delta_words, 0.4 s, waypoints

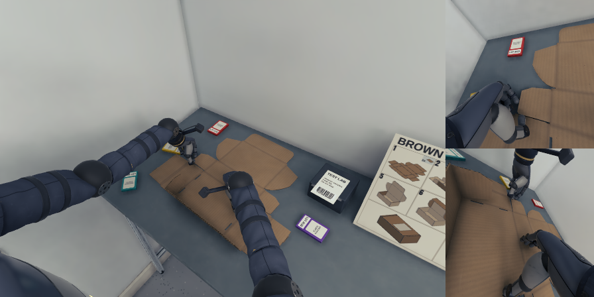R -36 790 580, 1 100 3, -19 -3 98, 96, tips 16 -10 122, 21 106 124, 4 106 125, -13 107 122, -28 104 102. L -181 796 761, 16 95 -28, -7 -27 -96, 15, tips 17 -26 106, 17 -70 109, 7 -44 74, -10 -40 66, -22 -39 59. Base. Camera 1655, -6 69 72, 100 9 0

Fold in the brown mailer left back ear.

R left 1 down 20 near 6 tipnear 2 ccw 1t501502501i500500500m502496501r500500500l500500500 L right 12 up 20 near 9 tipnear 1 cw 1 tipright 1 close 5t499500500i502511495m500500500r500500499l500500500 B500500501
